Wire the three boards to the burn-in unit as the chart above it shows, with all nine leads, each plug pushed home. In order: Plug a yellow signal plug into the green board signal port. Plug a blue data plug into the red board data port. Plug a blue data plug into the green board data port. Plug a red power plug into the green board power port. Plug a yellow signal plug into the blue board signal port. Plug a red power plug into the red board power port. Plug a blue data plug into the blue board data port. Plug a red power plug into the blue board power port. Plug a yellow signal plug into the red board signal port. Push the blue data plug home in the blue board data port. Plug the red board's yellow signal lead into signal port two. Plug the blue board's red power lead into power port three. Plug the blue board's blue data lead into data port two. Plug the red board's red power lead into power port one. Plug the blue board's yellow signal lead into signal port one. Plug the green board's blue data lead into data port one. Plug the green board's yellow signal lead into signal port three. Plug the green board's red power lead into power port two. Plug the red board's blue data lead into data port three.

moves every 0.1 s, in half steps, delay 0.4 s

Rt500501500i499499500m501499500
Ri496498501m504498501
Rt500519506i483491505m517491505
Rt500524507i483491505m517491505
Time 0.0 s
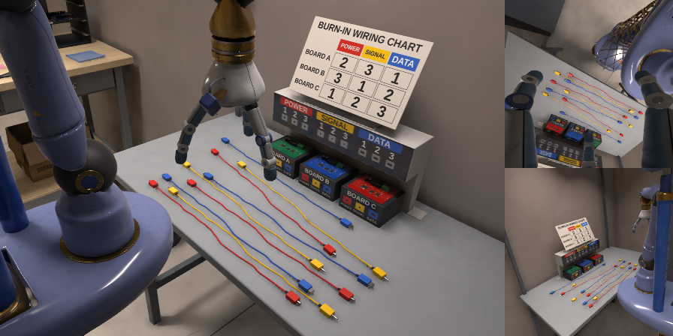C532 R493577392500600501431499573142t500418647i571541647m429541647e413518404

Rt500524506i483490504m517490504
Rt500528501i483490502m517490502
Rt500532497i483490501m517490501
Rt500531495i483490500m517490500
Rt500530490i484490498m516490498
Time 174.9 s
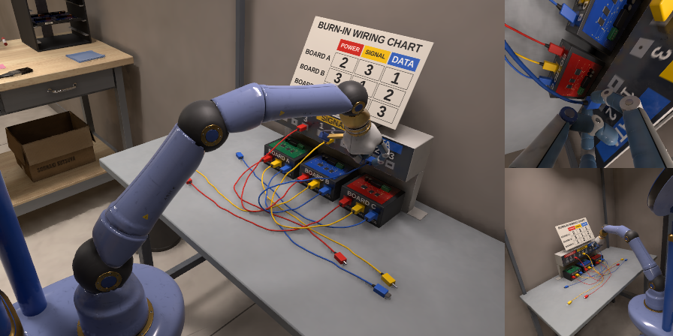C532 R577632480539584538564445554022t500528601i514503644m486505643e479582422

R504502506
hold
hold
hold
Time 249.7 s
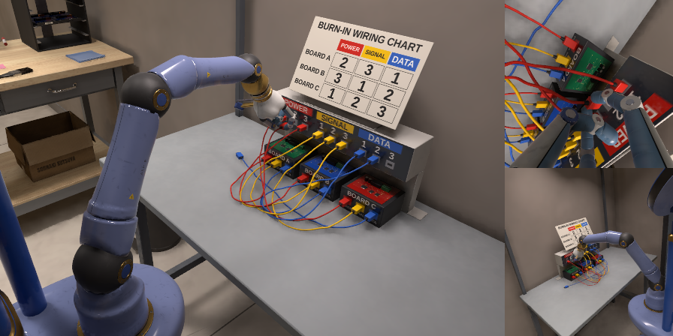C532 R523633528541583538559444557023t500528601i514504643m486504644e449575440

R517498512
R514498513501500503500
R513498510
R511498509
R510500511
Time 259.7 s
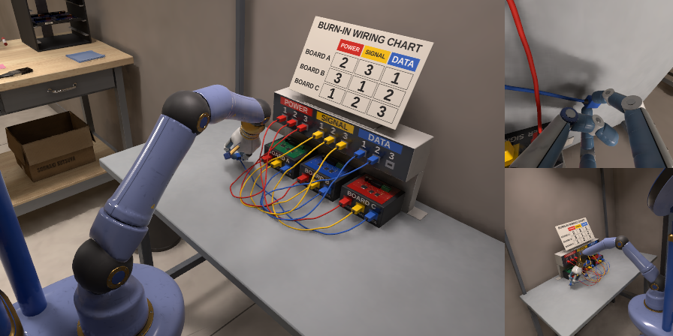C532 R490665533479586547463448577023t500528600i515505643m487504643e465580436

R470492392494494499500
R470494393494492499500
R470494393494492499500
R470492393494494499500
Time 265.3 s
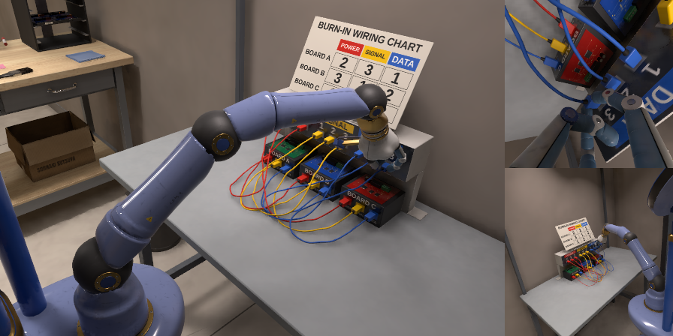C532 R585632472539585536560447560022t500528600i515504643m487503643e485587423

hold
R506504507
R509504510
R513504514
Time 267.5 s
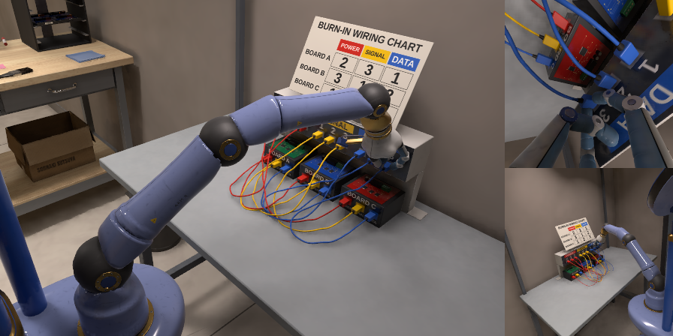C532 R587632475539585537559447560023t500528600i515506643m487504643e487590424

Ri503502503m496504503
Ri499501503m500504503
Ri496499502m506503502
Rt500500501i496499502m508504502
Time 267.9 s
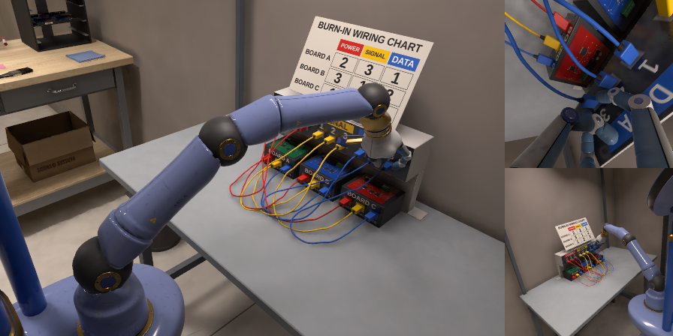C532 R587632474539585537559447560034t500528600i522510642m480508642e487590424

Rt500500502m509504502
Rt500500502i500500501m505506502
Rt500500502m499506502
Ri501500499m492507501
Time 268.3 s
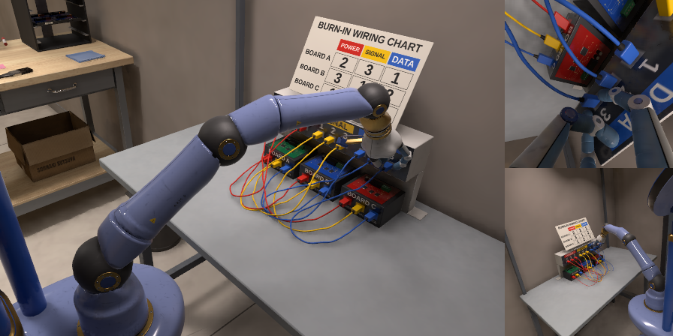C532 R587632474539584536560447560032t500528600i521511645m482509644e487590424

R501500503m492504499
R498494499m492502498
R492486492m492502498
R480472481499496502500m491503500
R468458469497492501500i500501501m498501502
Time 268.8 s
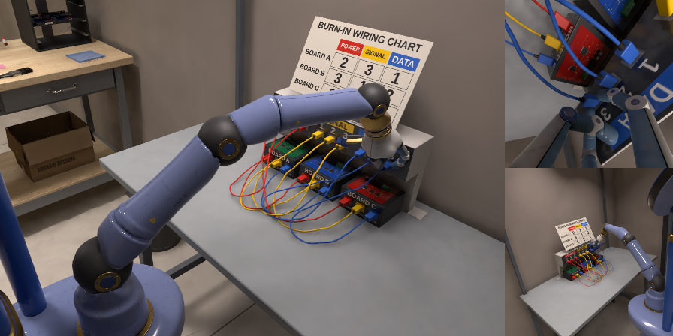C532 R587632474539585536560447560031t500528602i521511645m484510645e487590424

R451450457495484502500i499501501m504500502
R437448453492476503500m506499502
R425452477491470505500i499500501
R416460508491468505500
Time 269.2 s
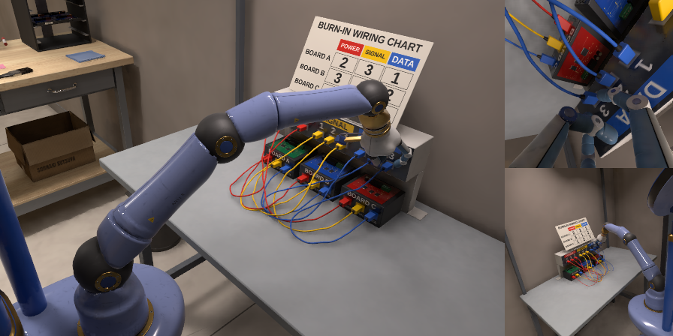C532 R585629473538585537559447561037t500528602i521511645m475512643e485587422

R413470535491468505500
R412472547491468505500
R414474552491468505500m501500501
R414476554491470505500
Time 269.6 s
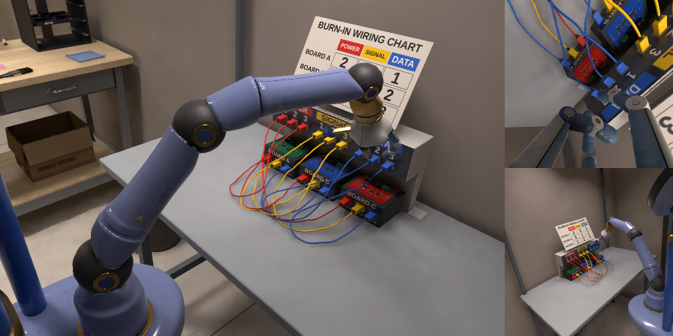C532 R570617465530587539547451573034t500528602i520512646m479512646e474576415

R414474554491470505500
R415474555491470505500
R416474553491470505500
R415476555491470505500
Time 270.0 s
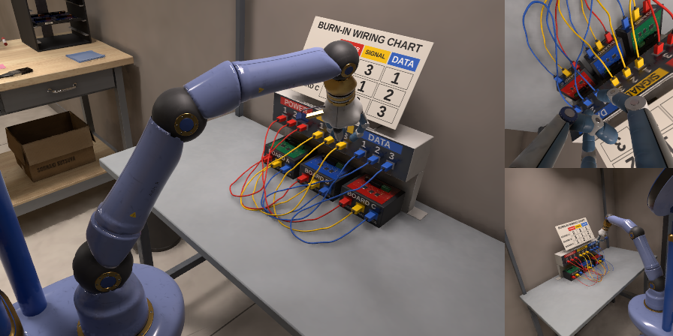C532 R551611475519590539530456585034t500528602i520511647m480511647e467572417

R415476555491470505500
R415476555491470505500
R419476552493470506500
R422476549494472504500
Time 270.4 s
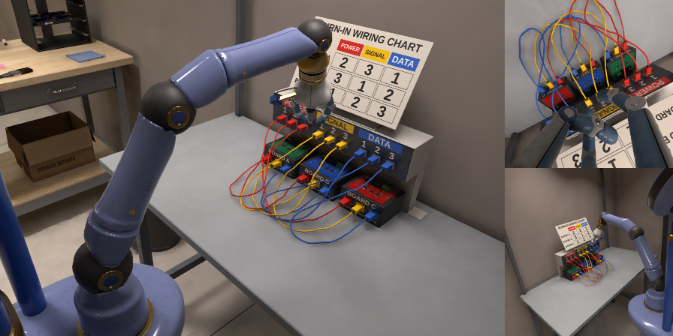C532 R535606485510592537514462591034t500528602i520511647m480511647e463571419

R440482537495478502500
R460490526497486503500
R478494515498492504500
R491498507499496502500
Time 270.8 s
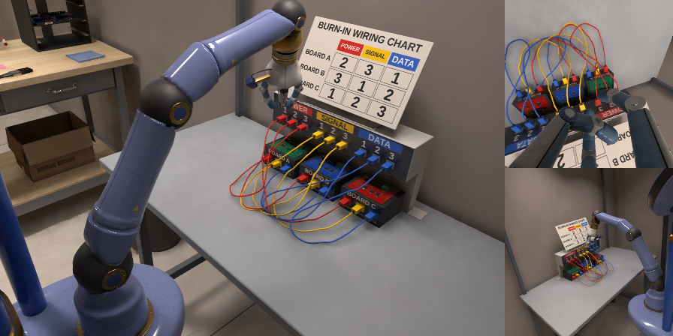C532 R517601496500595532494468595033t500528602i520511647m480511647e462572425

hold
hold
hold
Rt500470536i498499500m502499500
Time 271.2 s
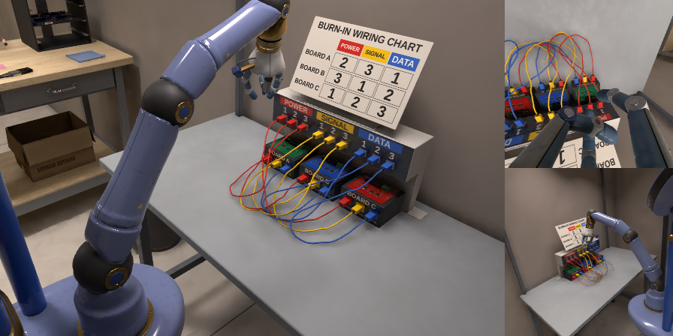C532 R507598502495596529483471594033t500528602i520511647m480511647e461574429

Rt500452542i503502500m497502500
Rt500451533i508505500m492505500
Rt500465512i513507500m487508500
Rt500477504i515509500m485509500
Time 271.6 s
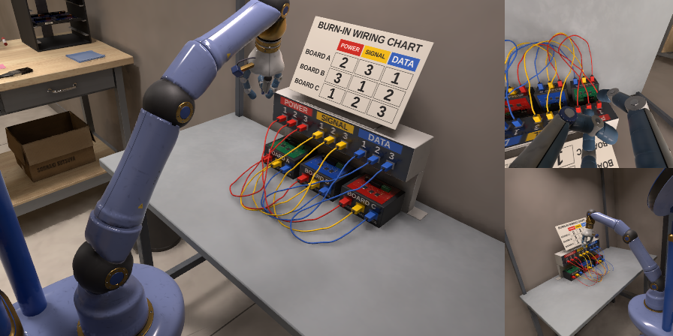C532 R507598502495596529483471594033t500528604i520511647m480511647e462574430

Rt500476502i516509500m484509500
Rt500479501i516509500m484509499
Rt500477500i516509500m483509500
Rt500481500i516509500m483509500
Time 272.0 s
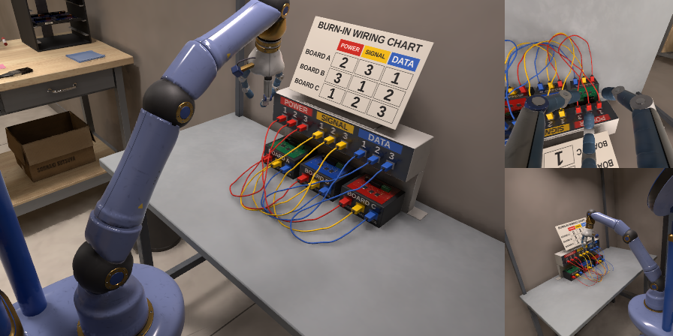C532 R507598502495596529483471594052t500470646i531518647m469518647e462574430

Rt500481500i516509500m484509500
Rt500481499i516509499m484509499
Rt500482500i514508500m486508500
Rt500491500i508505500m492505500
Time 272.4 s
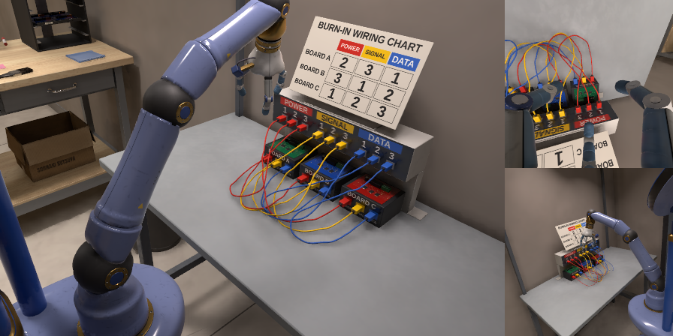C532 R507598502495596529483471594101t500441647i550529647m449529647e462574430

Rt500496501i505503500m495503500
Rt500497500
Rt500497499
Rt500500499
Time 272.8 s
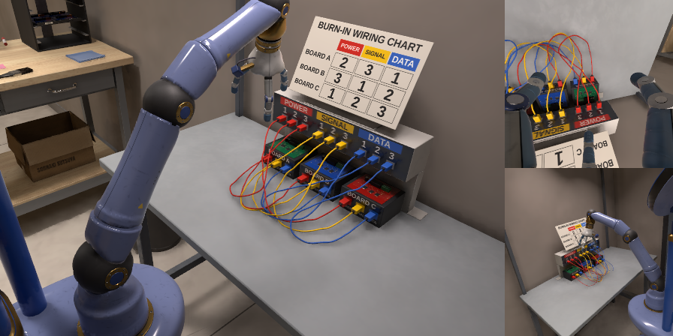C532 R507598502495596529483471594141t500420647i568539647m432539647e462574430

hold
hold
hold
hold
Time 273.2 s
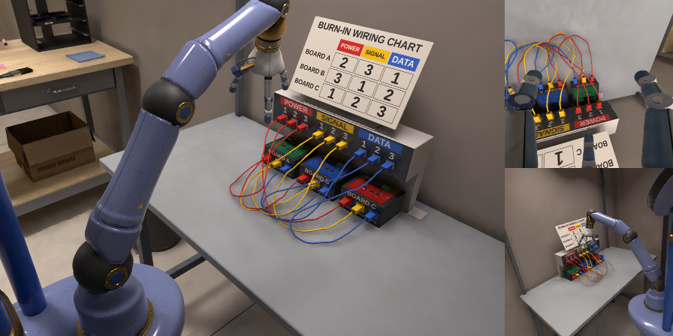C532 R507598502495596529483471594142t500417647i571541647m429541647e462574430

hold
hold
hold
hold
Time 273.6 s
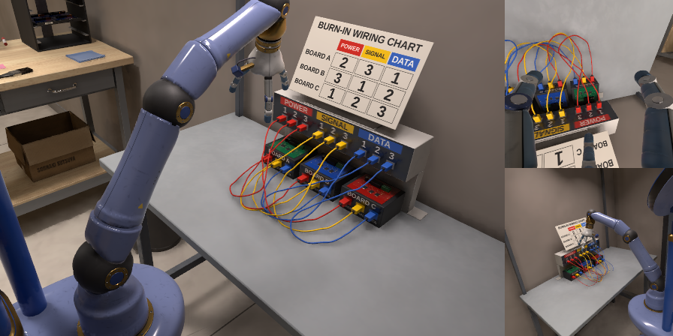C532 R507598502495596529483471594142t500418646i571541647m429541647e462574430

hold
hold
hold
hold
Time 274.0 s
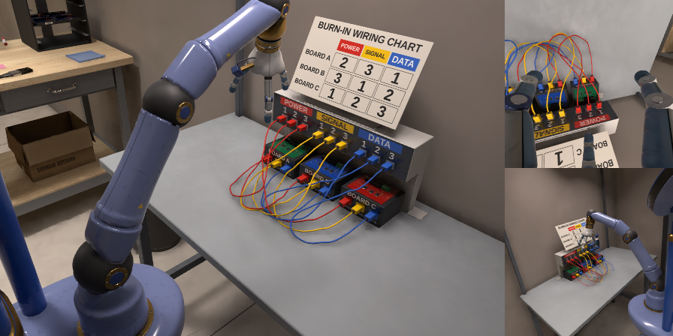C532 R507598502495596529483471594142t500418646i571541647m429541647e462574430

done
